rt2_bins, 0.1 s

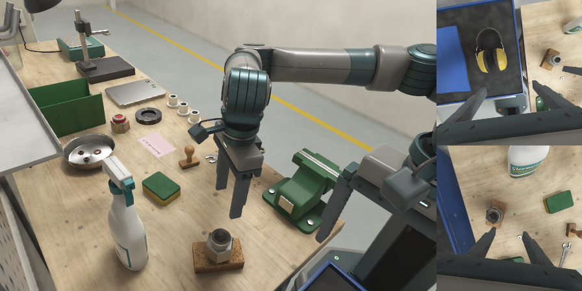R 621 -343 133, 1 0 -100, -34 -94 -1, 74. L 631 -63 253, 0 0 -100, 0 -100 0, 128. Camera 937 -59 597, -55 -58 -61, -76 64 8

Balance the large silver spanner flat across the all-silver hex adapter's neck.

0 115 116 127 128 128 128 175 128 128 128 128 128 128 0
